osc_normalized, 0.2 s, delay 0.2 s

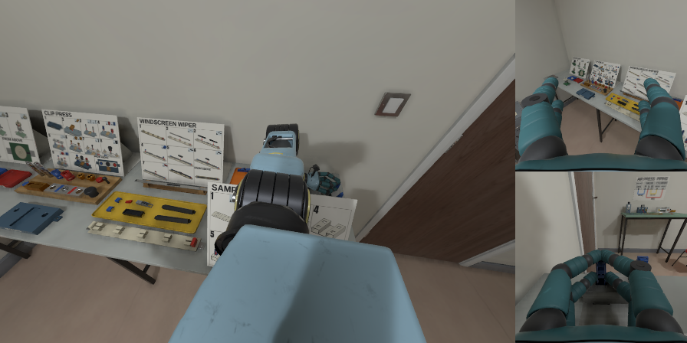R -187 -647 67, -99 -6 -9, -6 100 0, 0, tips 19 -5 129, 19 5 130, -19 13 130, -19 -13 131. L 454 139 517, 62 -78 -7, -78 -62 -6, 112, tips 19 66 131, 19 -66 131, -19 -66 131, -19 66 131. Base. Head -80 44. Camera 65 -82 639, 13 -71 -70, -98 -18 0

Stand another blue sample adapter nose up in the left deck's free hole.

[0.000, 0.000, 0.000, 0.000, 0.000, 0.000, 0.47, 0.000, 0.000, 0.000, 0.000, 0.000, 0.000, 0.000, 0.011, 0.000, 0.000, -0.011, -0.001, 0.000, 0.000, 0.000, 0.000, 0.000, 0.000, -1.00, 0.000, 0.000, 0.000, 0.000, 0.000, 0.000, 0.000, 0.000, 0.000, 0.000, 0.000, 0.000, 0.000, 0.000, 0.000, 0.000, 0.000]
